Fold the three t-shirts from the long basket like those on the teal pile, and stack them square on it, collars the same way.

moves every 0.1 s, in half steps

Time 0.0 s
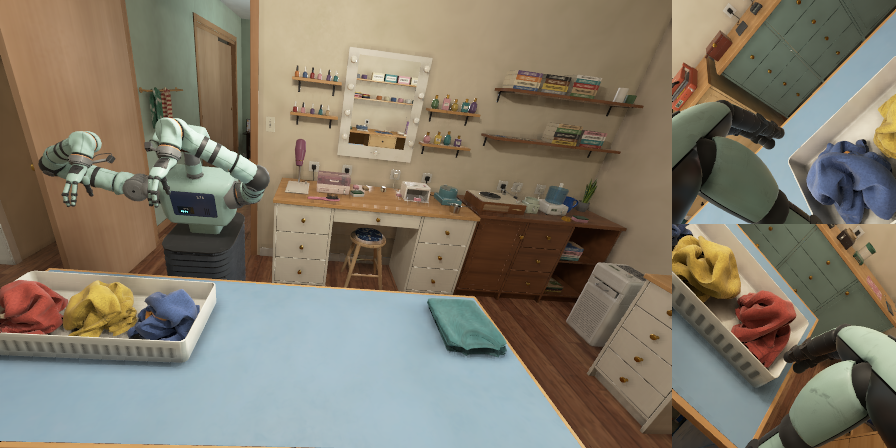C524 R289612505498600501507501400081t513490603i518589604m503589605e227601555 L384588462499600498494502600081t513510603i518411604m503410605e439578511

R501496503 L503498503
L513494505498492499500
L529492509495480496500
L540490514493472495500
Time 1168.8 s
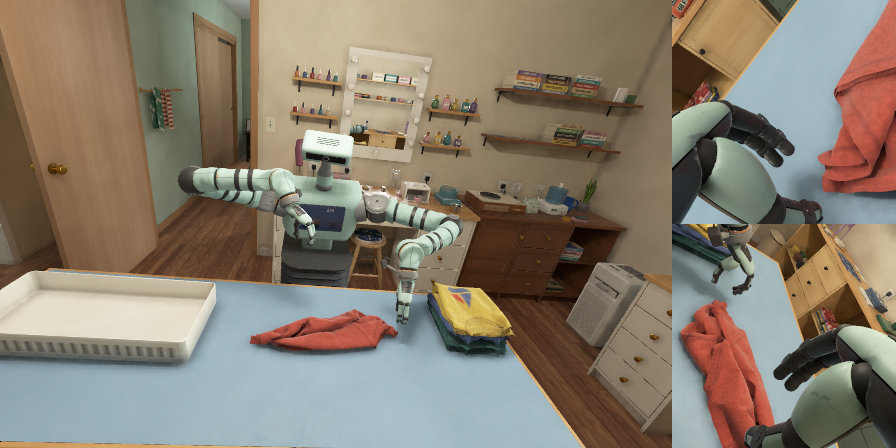C524 R485613469503600494576494435043t512512604i518567606m503567605e393579489 L573662442499600501505499600042t512487604i518433605m503433605e625608517

L495562485496492500500
L497544492496496500500
L498526499
L497520503
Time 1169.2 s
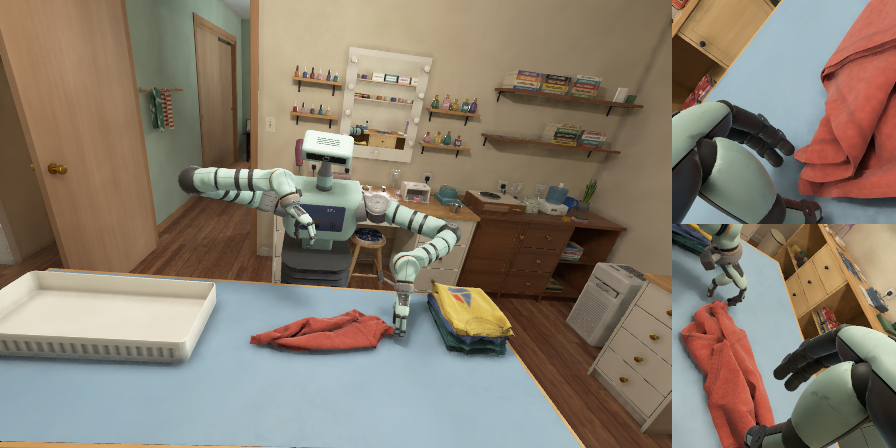C524 R485613469503600495576494435043t512512604i518567606m503567605e393579489 L572672440499600499503501600042t512487604i518434605m503433605e623615515

L499518502
L499520502e496508494
L499518502
L499510502
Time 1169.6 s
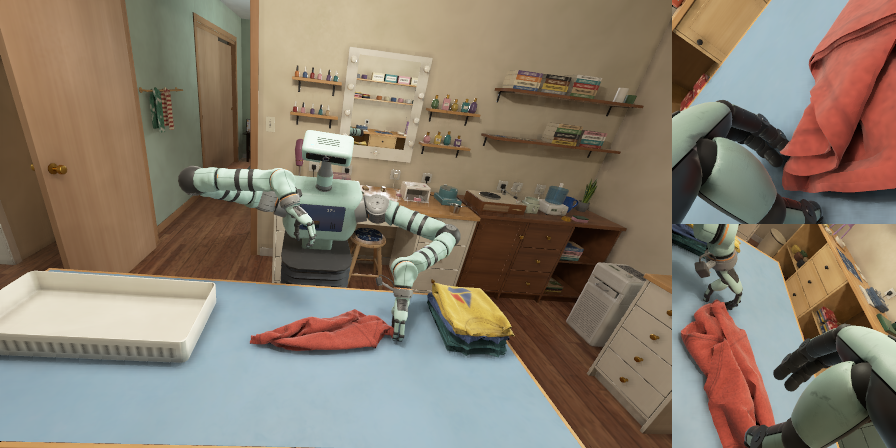C524 R485613469503600495576494435043t512512604i518567606m503567605e393579489 L572676440499600498503502600041t512488604i518434605m503434605e623616514

hold
Lt501501500
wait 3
Lt501499500
Lt501491499i500505500m500502500
Lt502483497i499511499m500505499
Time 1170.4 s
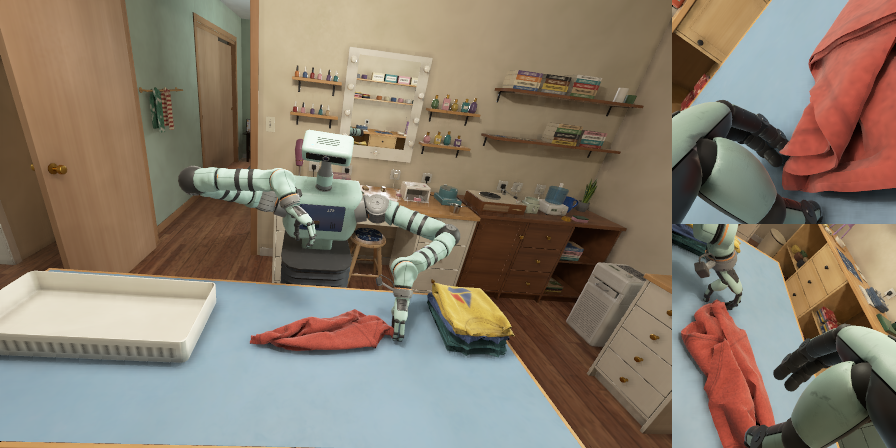C524 R485613469503600495576494435043t512512604i518567606m503567605e393579489 L572676440499600498503502600040t512486604i518434605m503433605e623617514

Lt502478495i499515498m500507499
R499496502 Lt501482495i499515497m500508498
Lt501488497i500511498m500508499
Lt500493498i500507498m500507499
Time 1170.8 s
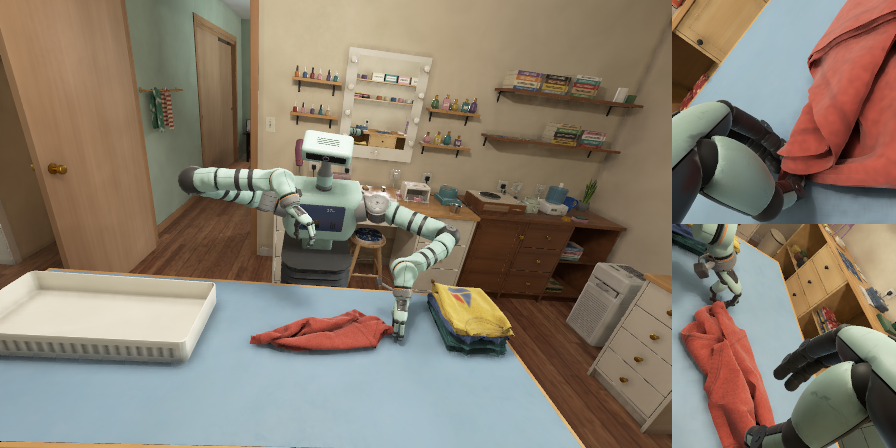C524 R485613469503600495576494435043t512512604i518567606m503567605e393579489 L572677440499600498503502600005t514464599i517450603m503442603e623617514

Lt500495499i500505499m500506500
L499496502t500494499i500506499m500505500
Lm500504500
Lt501493498i500508498m500504500
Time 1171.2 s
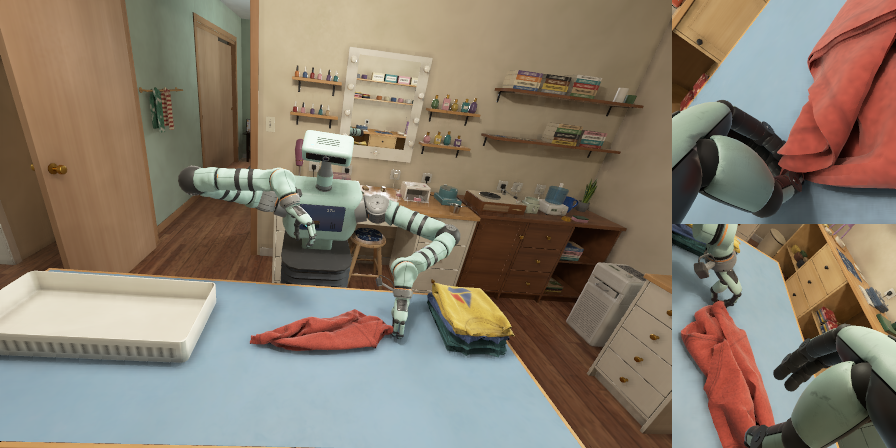C524 R485613469503600495576494435043t512512604i518567606m503567605e393579489 L572677440499600498503502600000t514462600i517451603m503449603e623617514

Lt501491497i500509497m500504500
Li500510497
Lt501490496m500503499
Lt501490496i499511496m500503499
Lt501489496i499512496m500503499
hold
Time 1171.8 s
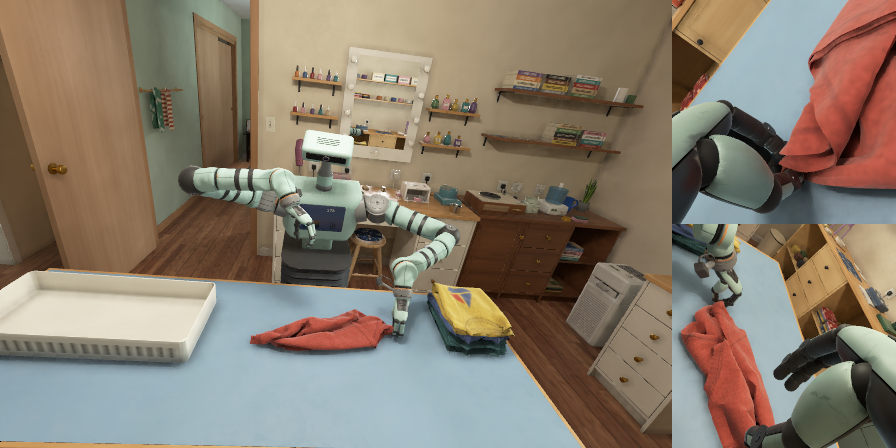C524 R485613469503600495576494435043t512512604i518567606m503567605e393579489 L572676440499600498503502600000t514462601i518451605m503453603e623617514

Lt501489495m501503499
Lt501488495i499513495m501504499
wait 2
L497484501t501487494i498513495
L496466500498502499500
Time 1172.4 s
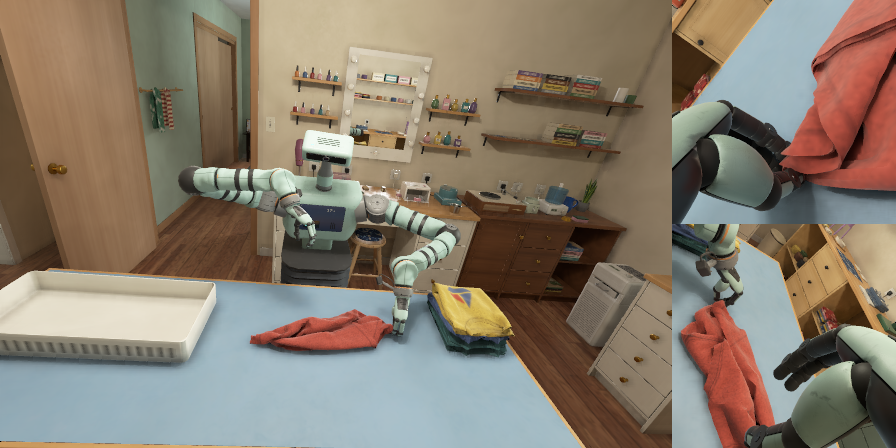C524 R485613469503600495576494435043t512512604i518567606m503567605e393579489 L572674440499600498503502600000t514461602i519452605m504454604e623616514

L494458500496504499500m500504498
L493458501496504500500i498514494
L495458502
L495462502498502499500
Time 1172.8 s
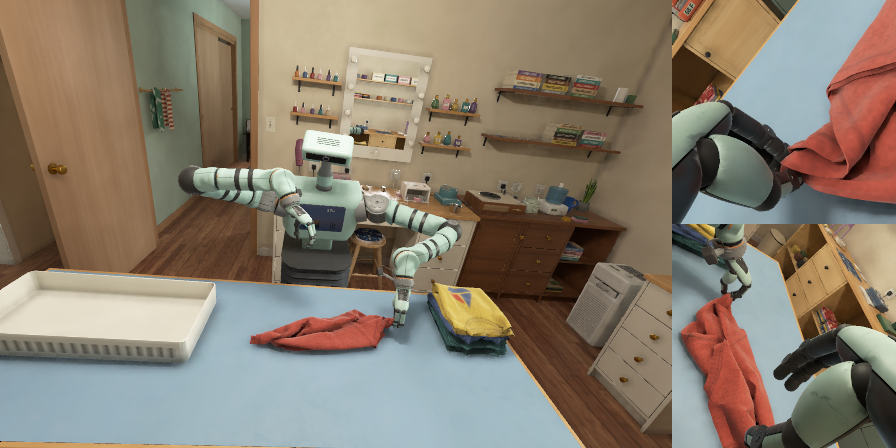C524 R485613469503600495576494435043t512512604i518567606m503567605e393579489 L571665440499600496505504600000t513461602i517452605m504455603e624612515

L497476503498502499500m500503499
hold
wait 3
L497496501
hold
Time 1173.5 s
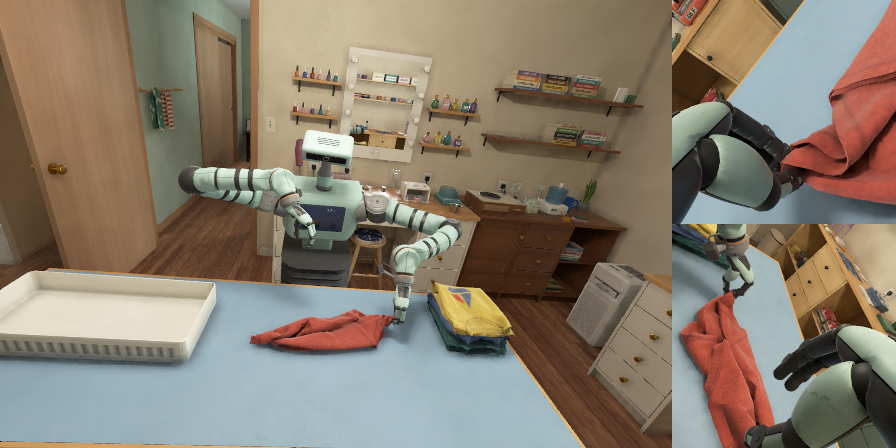C524 R485613469503600495576494435043t512512604i518567606m503567605e393579489 L570664440499600495506505600000t513461602i517452605m504455604e624611515

L497498501
hold
hold
hold
R494498504499498497500 L496472500497504501500
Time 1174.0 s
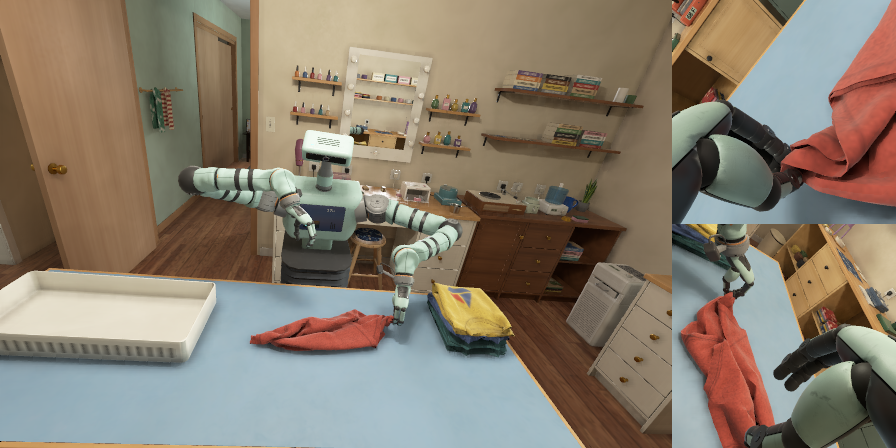C524 R485613469503600495576494435043t512512604i518567606m503567605e393579489 L570664440499600495506505600000t513461602i517452605m504455604e624611515

R489500506498496495500 L491450496496508500500
R488500508496496494500 L488442497494510500500
R489500506495498496500 L487444499493508501500
R490500504497496497500 L488444497495508502500
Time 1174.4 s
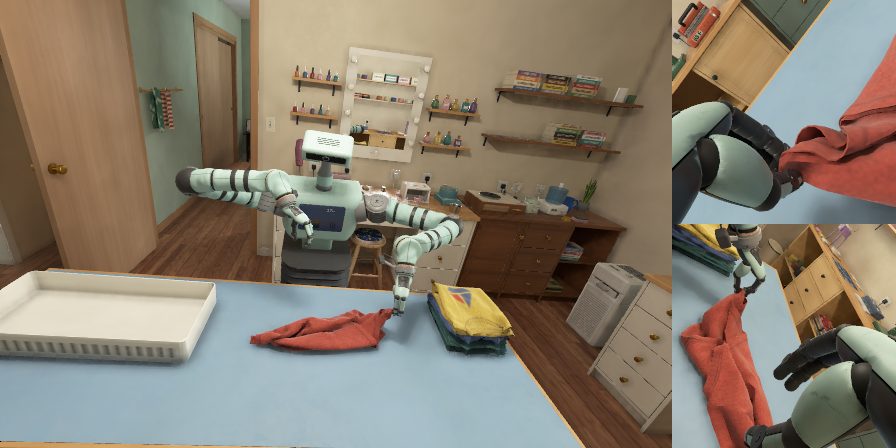C524 R483614469507599492577490437043t512512604i518567606m503567605e390581492 L568653438498600491512509599000t513461602i517452605m504455604e624606515

R490500504497496497500 L491444496496510500500
R489500506497496497500 L491444496496510500500
R489498506497496497500 L490444498495508502500
R489498506495498496500 L490444498493508501500
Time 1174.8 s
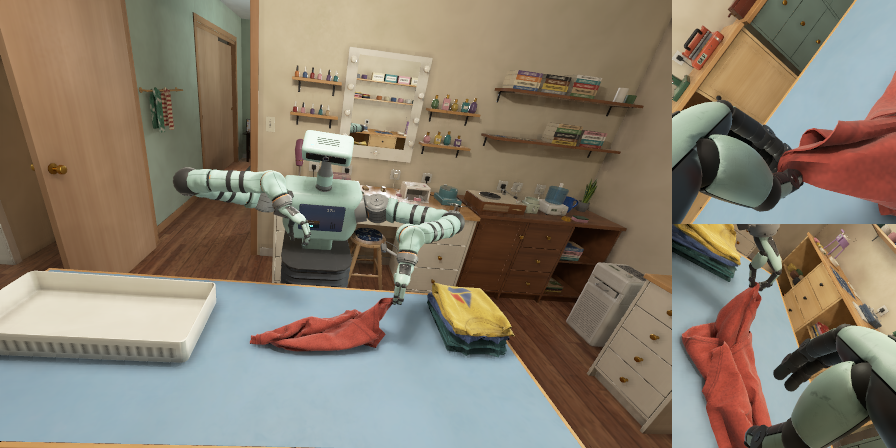C524 R481614470510599490579486440043t512512604i518567606m503567605e386583495 L566641437496599488519513597000t513461602i517452605m504455604e624602515

R491500507496498494500 L490442498493510501500
R491500507498496495500 L490440498493510501500
R491500505496496494500 L487436499490510503500
R493500506496496494500 L487436499490510504500
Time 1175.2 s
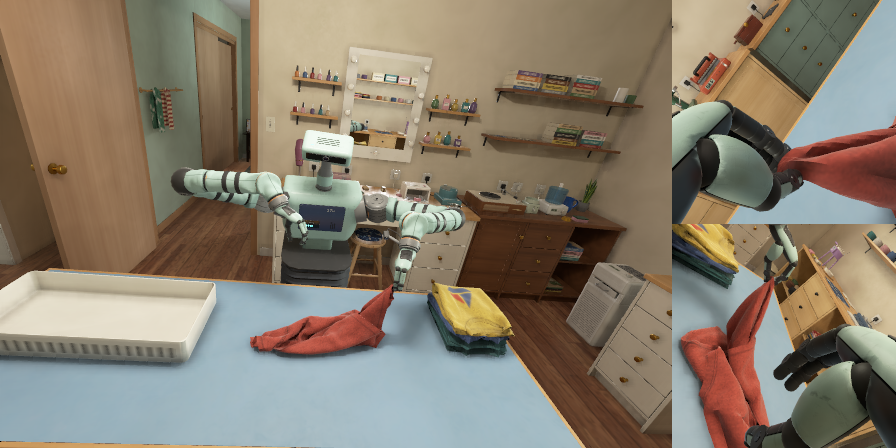C524 R479615471514598487579481442043t512512604i518567606m503567605e382584499 L563628435494598482526519595000t513461602i517452605m504455604e623598516

R495500507496496494500 L487436499490510504500
R495500507496496494500 L487436499490510503500
R495500507496496494500 L487434499490512503500
R494500509496496494500 L485434500490512504500
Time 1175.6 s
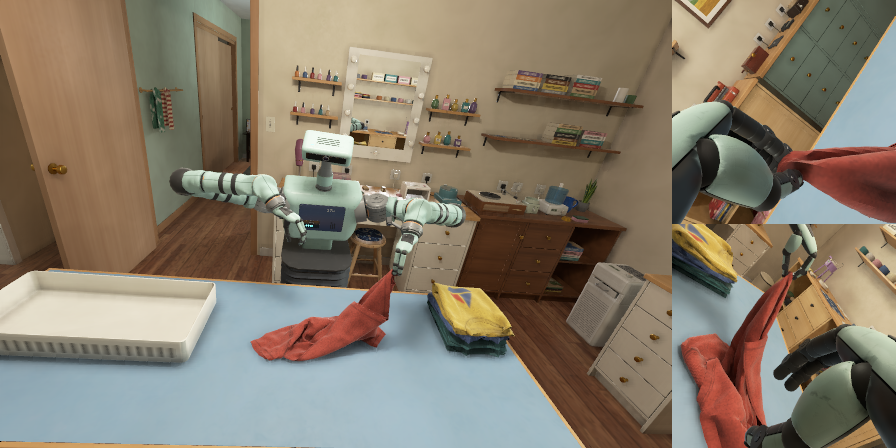C524 R478616472519597485580475445043t512512604i518567606m503567605e380586502 L560614434490596475534527590000t513461602i517452605m504455604e622595515

R493500508496496494500 L487436501490510504500
R493500506496496494500 L488436502490510504500
R495500507496498494500 L489434500490510504500e493484495
R496500505498498495500 L489438500490510504500
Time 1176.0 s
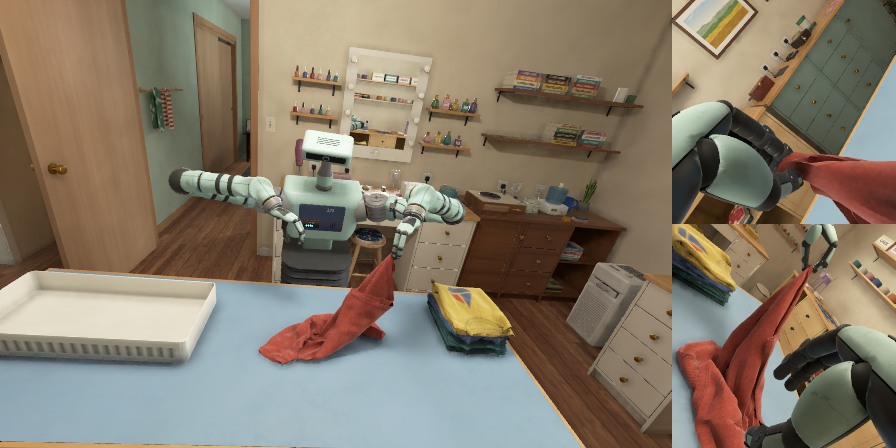C524 R477616472524595482580470448043t512512604i518567606m503567605e377586506 L557600433484594469540535585000t512462602i517452605m504455604e621592514

R496500505497498497500 L492440503487510506500
R498500506497498497500e495528496 L492442503489508506500
R499498504497498497500e495552485 L493442501489508506500
R499502504497498497500e496568477 L493442501489510506500e494492493
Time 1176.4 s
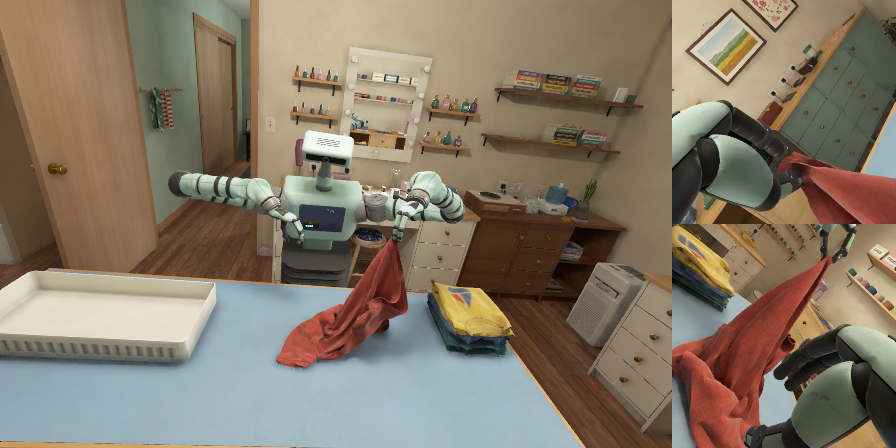C524 R476617473527594480580467450043t512512604i518567606m503567605e375592507 L555587433478590462544544579000t512462602i517452605m504455604e620591513

R499500504498496495500e501584470 L493440501489510506500
R501498509497496497500e518614455 L491436505488508508500e494486493
R496498509495498496500e540652445 L491440507488508508500
R494500504498500495500e569668442 L492444503489508506500
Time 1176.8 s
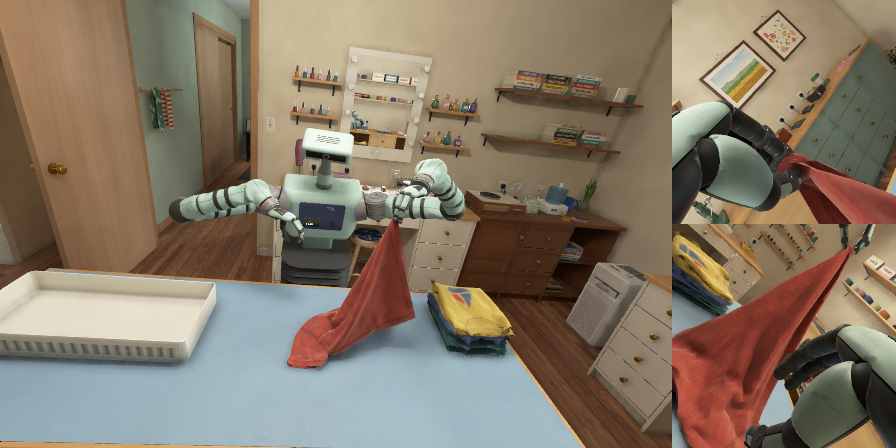C524 R476617474531593479580462453043t512512604i518567606m503567605e379616498 L552573433470585457546553571000t512462602i517452605m504455604e619587512

R495504496498500495500e588654447 L493448497489508506500
R498498495e564588470 L494464498
hold
hold
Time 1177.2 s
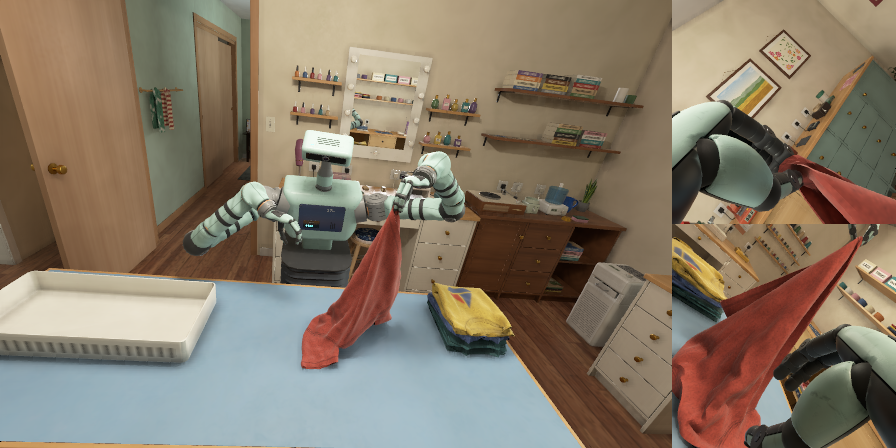C524 R475618473534592478579460453043t512512604i518567606m503567605e391637491 L551566432466582454547557567000t512462602i517452605m504455604e617587510

hold
R501498503500500500500
hold
R500498500 L501498498
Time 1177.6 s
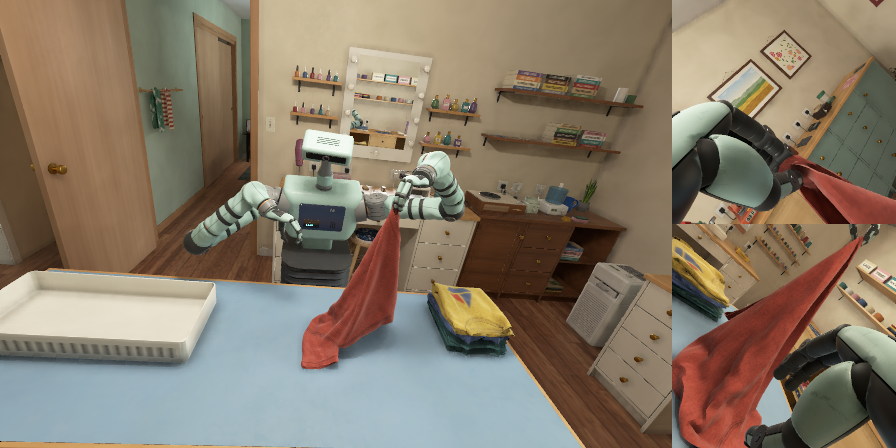C524 R475618473533592478579460453043t512512604i518567606m503567605e391637491 L551566432466582454547557567000t512462602i517452605m504455604e617587510

L500498500
hold
hold
hold
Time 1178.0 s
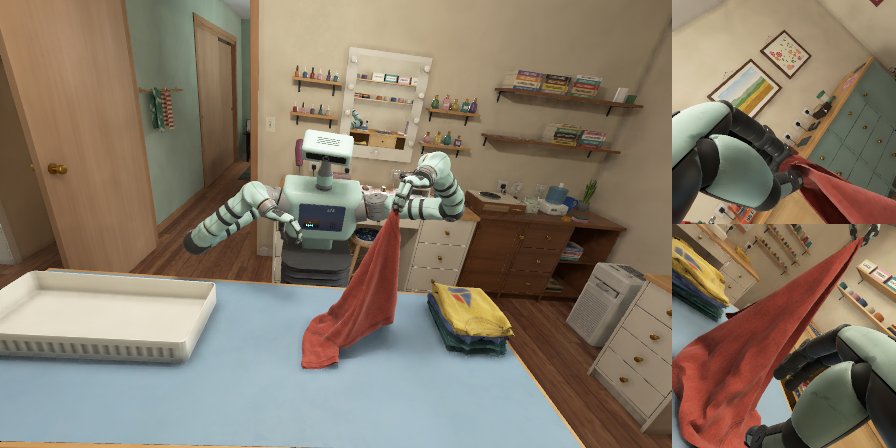C524 R475618473533592478579460453043t512512604i518567606m503567605e391637491 L551566432466582454547557567000t512462602i517452605m504455604e617587510

hold
hold
hold
hold
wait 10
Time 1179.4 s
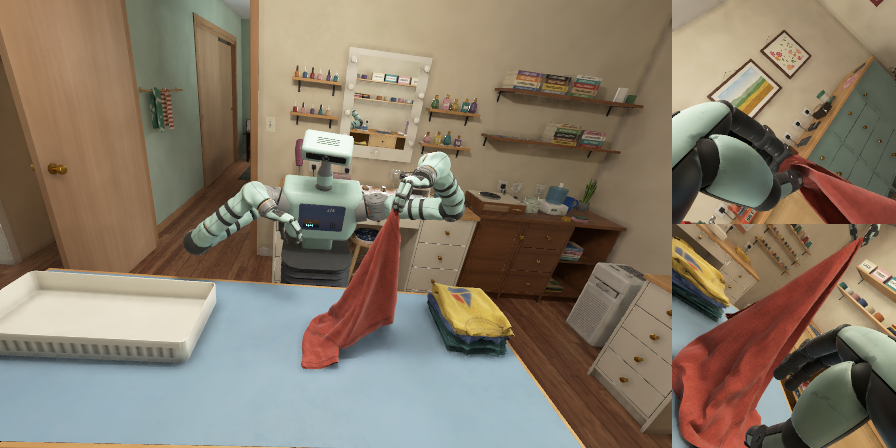C524 R475618473533592478579460453043t512512604i518567606m503567605e391637491 L551566432466582454547557567000t512462602i517452605m504455604e617587510

R479486494 L490498494500502500500
R460474482501498503500 L480498485
R455470473503496503500e486488507 L475498481501502498500
R456470471501496503500 L475498481
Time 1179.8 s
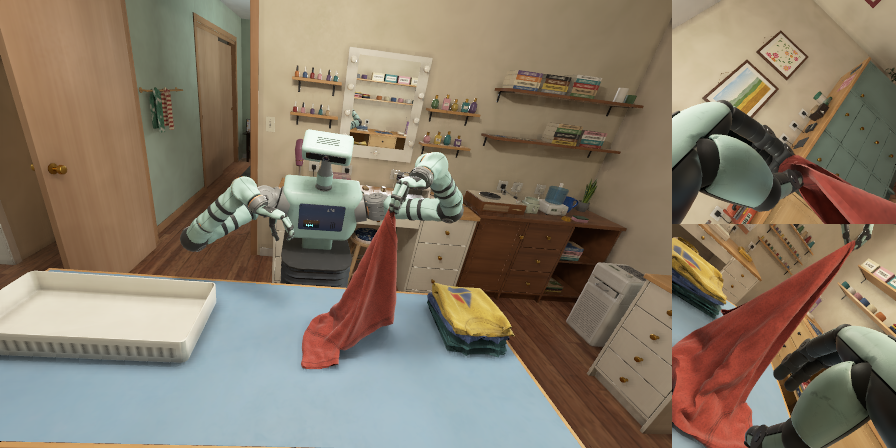C524 R467613469533592480581462455043t512512604i518567606m503567605e388635493 L547567428466583455549556567000t512462602i517452605m504455604e614587506

R456470471500496504500 L477500482501502498500
R457468474 L476500484
R456466476501498503500e491482501 L476498486500502500500
R456468476503496503500 L476498484500502500500
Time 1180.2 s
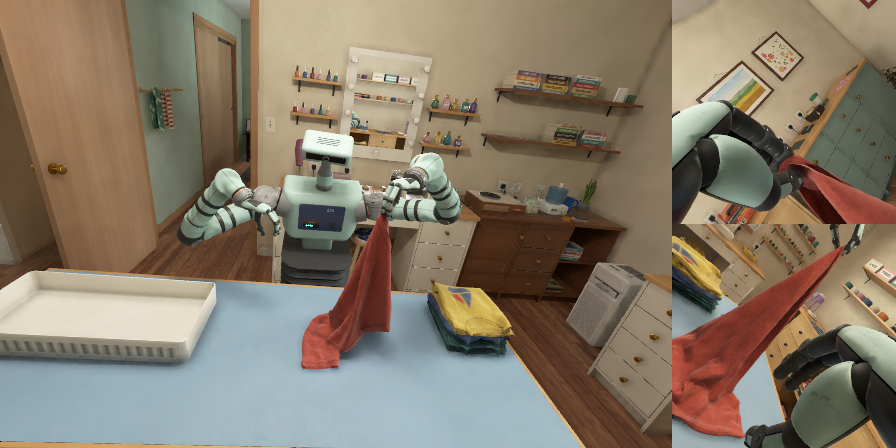C524 R457606462531593482583464456043t512512604i518567606m503567605e385630494 L542567424466583456550555566000t512462602i517452605m504455604e609587500

R457468472 L479500483501502498500
R456468471500498504500 L477500482503502499500
R455472473500496504500 L469508481503502499500
R455474473500496504500 L461518478501504498500
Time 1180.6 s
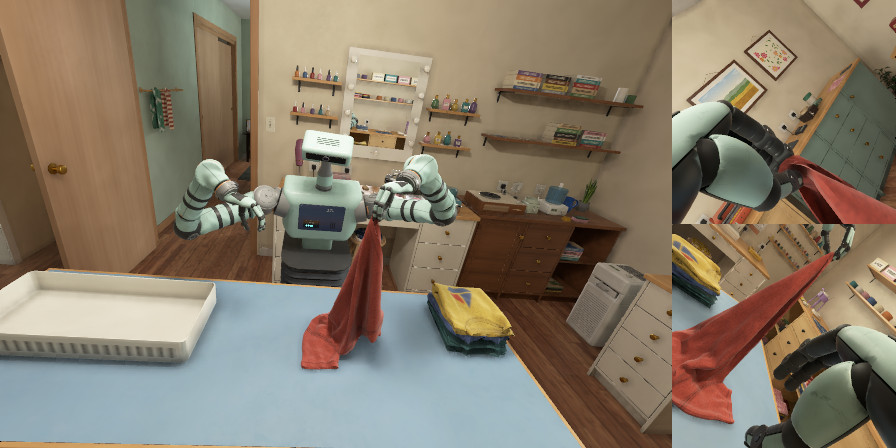C524 R447600455529594484585467459043t512512604i518567606m503567605e382624495 L535569419466585459552553567000t512462602i517452605m504455604e604586495

R454474471502496505500e500476494 L458522476503504497500
R454474469502496505500 L457520478503504497500m500504498
R456476469500496504500 L457520478501504498500
R456474471500496504500 L458522476501504498500
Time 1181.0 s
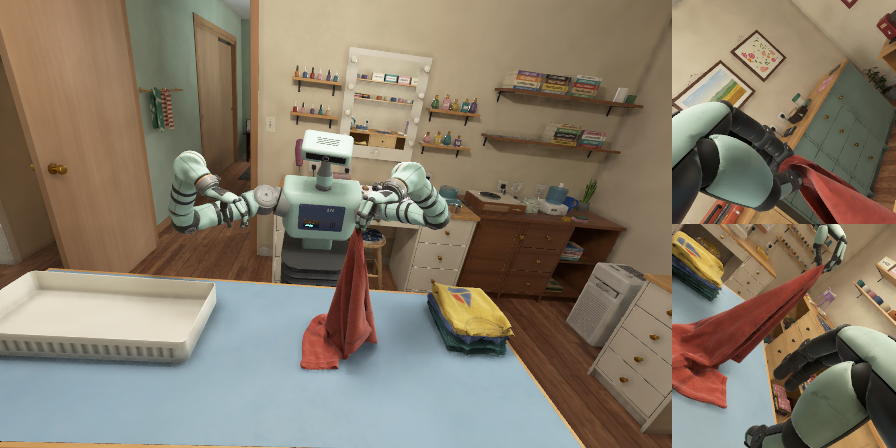C524 R436595448526596487587470461043t512512604i518567606m503567605e382618494 L525575413467586462556550566000t512462602i517452605m504455604e596588489

R456474471500498504500 L460520477503504497500
R457476472500498504500 L461522478503504497500
R474484485 L467536487503502497500
R494492498499500502500 L474548496506500496500
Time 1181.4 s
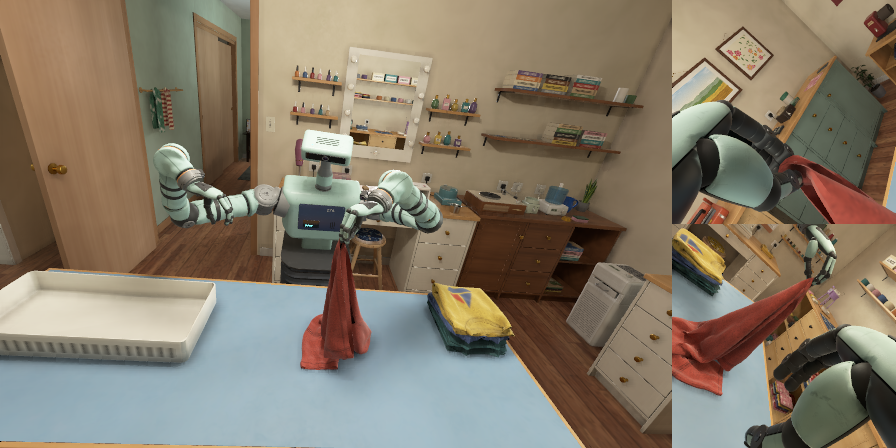C524 R428592443525596488589473463043t512512604i518567606m503567605e382612494 L516583408469589466559546567000t512462602i517452605m504455604e589590484

L477552499507500494500e487514490
L477552497505500493500
L477550497507500494500
L477548497506500496500
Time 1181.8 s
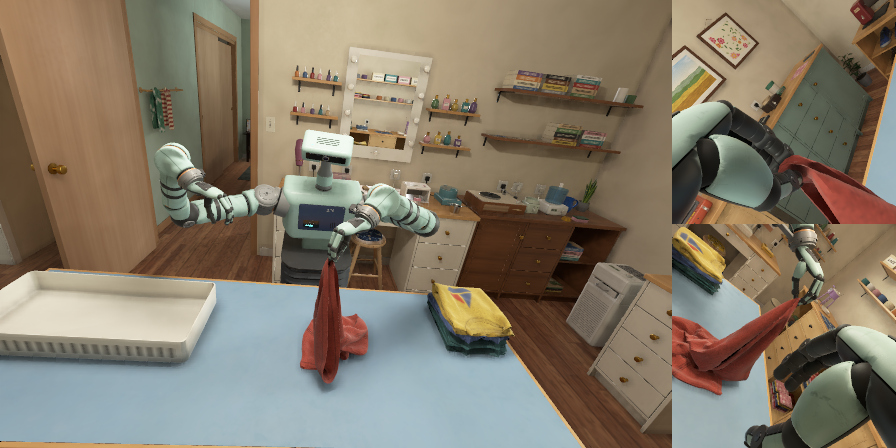C524 R428591443524596488589473463043t512512604i518567606m503567605e382612493 L511595407473592471561540569000t512462602i517452605m504455604e586593482

L483544510506500496500
L490536524507498494500
L492534529507498494500
R502496505 L491534529507498494500
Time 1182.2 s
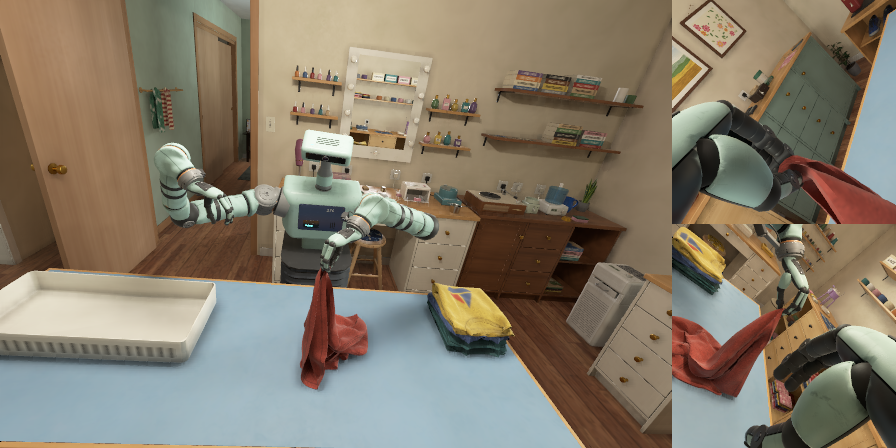C524 R428591443524596488589473463043t512512604i518567606m503567605e382612493 L508605412477594475561534571000t512462602i517452605m504455604e586595482

L491536529507498494500
L491536529507498494500
L491534529509498495500
L492534531509498495500
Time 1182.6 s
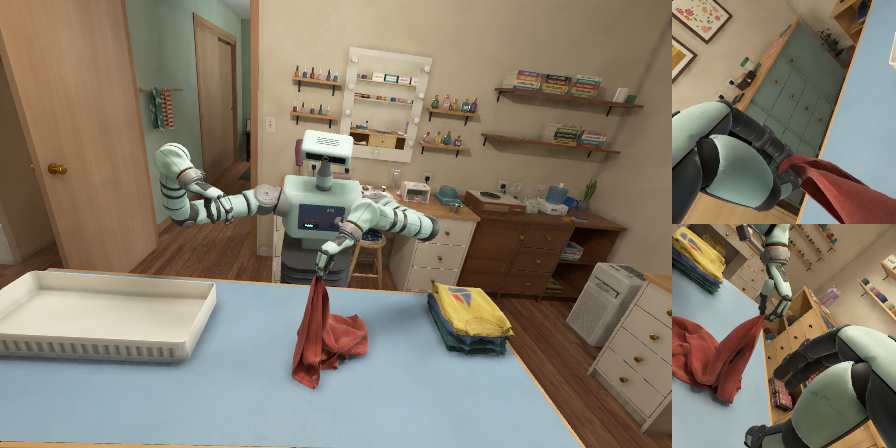C524 R428591443524596488589473463043t512512604i518567606m503567605e382612494 L506614418482596480561527574000t512462602i517452605m504455604e587597482

L494532536507498494500
L495528539506498496500
L496526542506498496500
L496528542506500496500
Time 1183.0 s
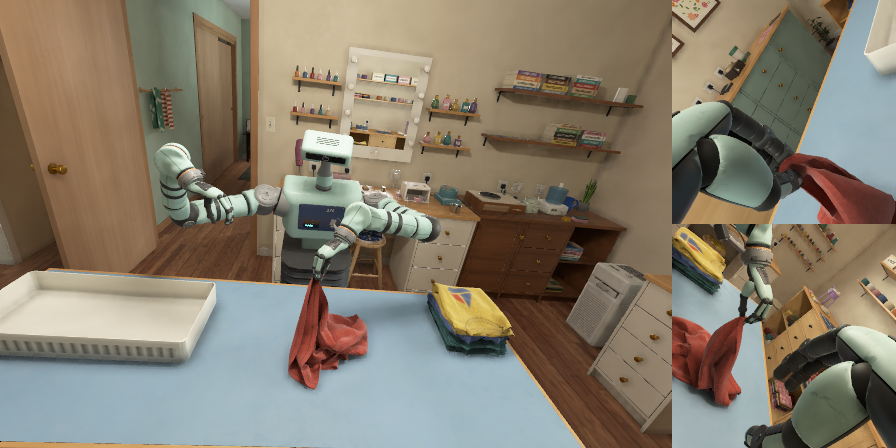C524 R428591443524596488589473463043t512512604i518567606m503567605e382612494 L504621427486598484561522576000t512462602i517452605m504455604e588597483

L497528540506500496500
L497528540506498496500
L494528543507498494500
L492526542507498494500
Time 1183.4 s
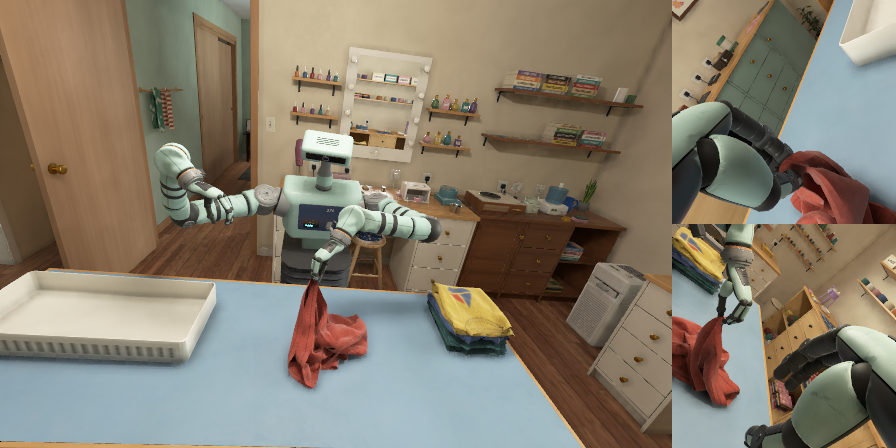C524 R428591443524596488589473463043t512512604i518567606m503567605e382612494 L503628435490599488561516578000t512462602i517452605m504455604e589598483

L494526543506498496500
L495526539506500496500
L499514523
L501502509
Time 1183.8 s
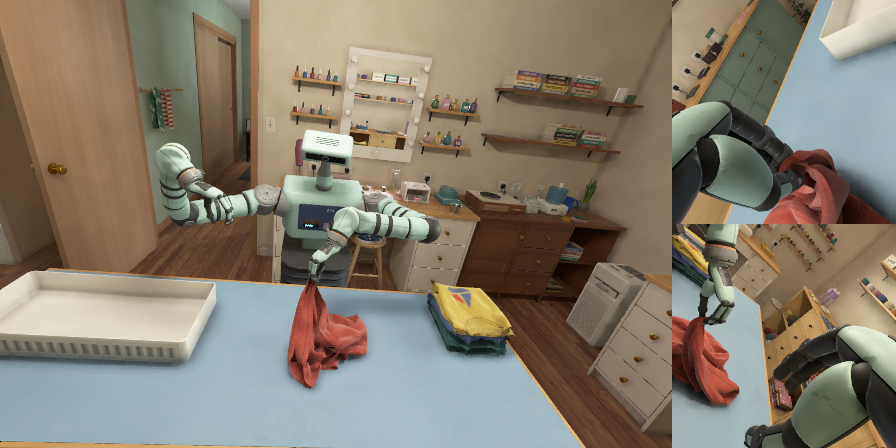C524 R428591443524596488589473463043t512512604i518567606m503567605e382612493 L502633442492599491561512579000t512462602i517452605m504455604e589598483

hold
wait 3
L503496503
R506496502 L504494506
hold
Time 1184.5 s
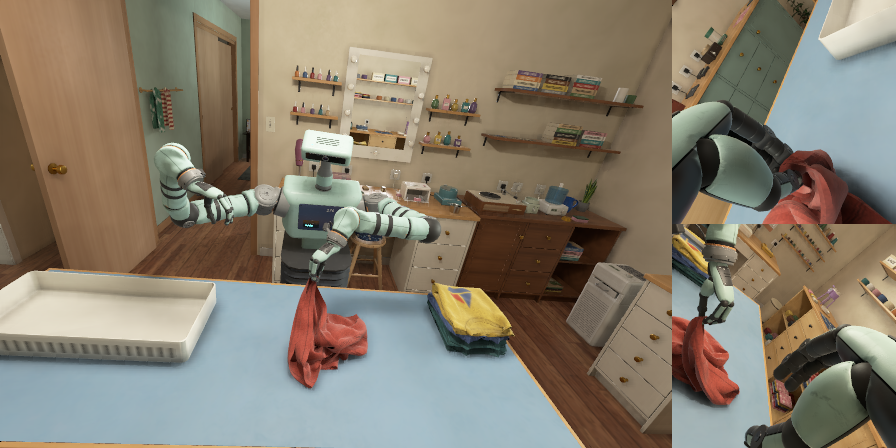C524 R429591443524596488589473463043t512512604i518567606m503567605e382612493 L502632442492599491561512579000t512462602i517452605m504455604e589598483

hold
hold
R501498503
R510502497501502503500 L503500503
R529514482502504505500e526510474 L505504509502500501500
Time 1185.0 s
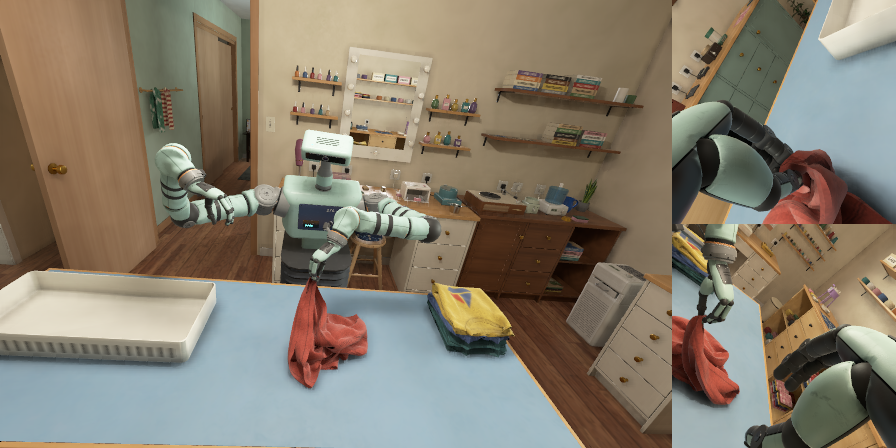C524 R429592443523596488589474462043t512512604i518567606m503567605e382612493 L502633442492599491561512578000t512462602i517452605m504455604e589598483

R548524467504506506500 L508508512503500499500
R554526462503506508500 L509510515501502498500
R552528461503508508500 L509512515
R552528463503508508500 L507510514503502499500
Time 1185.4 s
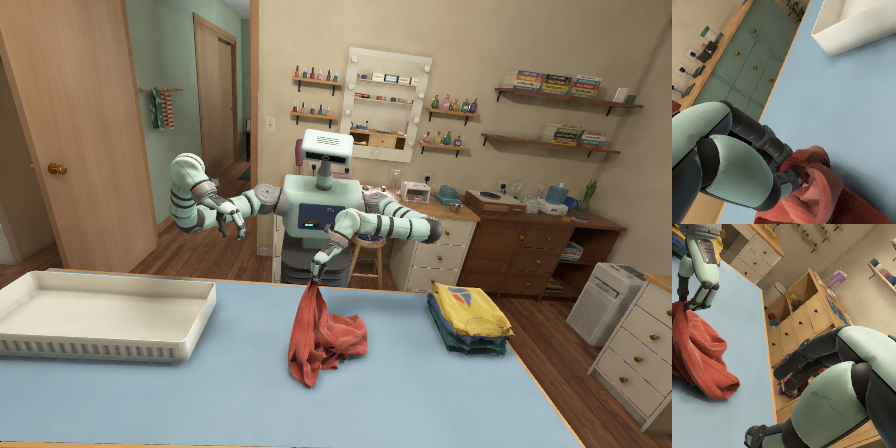C524 R440598434517598491588480457043t512512604i518567606m503567605e390614485 L504636445493599492561511578000t512462602i517452605m504455604e591599484

R552528463503506508500 L507510516
R552528463501508507500 L507510516
R552526463501508509500 L507510514503502499500
R552526463503508510500e552510467 L507510514
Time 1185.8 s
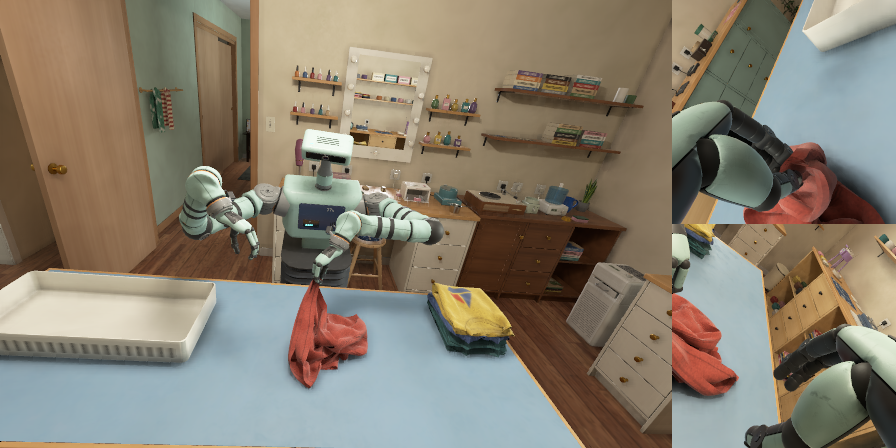C524 R451605425511599493587487452043t512512604i518567606m503567605e399615479 L505639447494600494563509577000t512462602i517452605m504455604e593600484

R551528465503508508500 L507510514500502500500
R550532466503508508500 L508510512501502498500
R549534470503510508500 L506508511501502498500
R549538475504510506500 L506508511503502499500
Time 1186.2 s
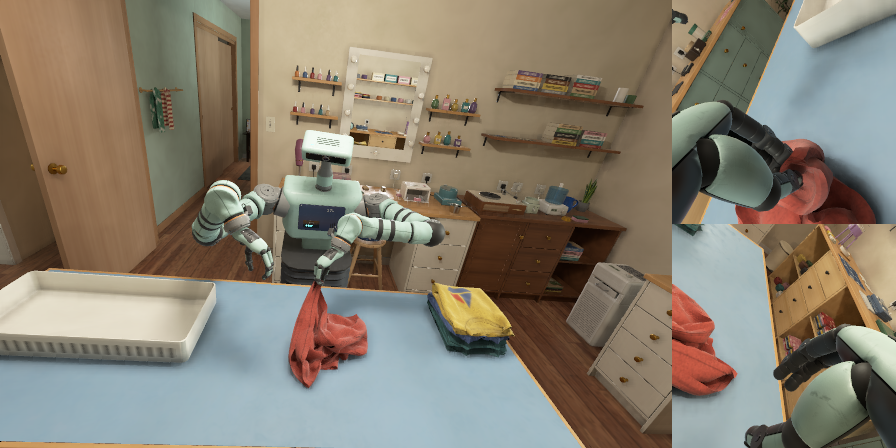C524 R461613417504600496584495446043t512512604i518567606m503567605e409616473 L507641450494600494564508577000t512462602i517452605m504455604e594602485

R549538475502508505500 L506506511503502499500
R550538473503508508500 L506506513
R550538473503510508500 L506508513500502500500
R549536475503510508500 L506508511501502498500
